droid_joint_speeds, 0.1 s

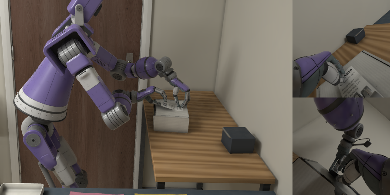R joints 56 20 -86 108 -58 -89 85, 487 14 111, 84 -9 -53, 54 2 84, 15, tips 15 30 125, 21 60 125, 4 60 125, -12 61 122. L joints 68 16 -46 89 32 -75 28, 578 2 96, -1 -9 -100, -94 35 -2, 5, tips 15 -36 125, 21 -57 125, 4 -57 125, -12 -58 121. Torso joints 475. Base. Camera 111 -1710 748, 16 93 -33, 99 -15 6

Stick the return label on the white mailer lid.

[-0.10, -0.01, -0.05, 0.12, -0.12, -0.10, -0.08, 0.85, 0.000, 0.000, 0.000, 0.000, 0.000, 0.000, 0.000, 0.000, 0.000, 0.000, 0.000, 0.000, 0.00, 0.00, 0.00, 0.01, 0.00, -0.01, 0.01, 0.93, -0.010, 0.003, -0.004, 0.000, 0.000, 0.000, 0.000, 0.000, 0.000, 0.000, 0.000, 0.000, 0.000, 0.000, 0.000, 0.00]
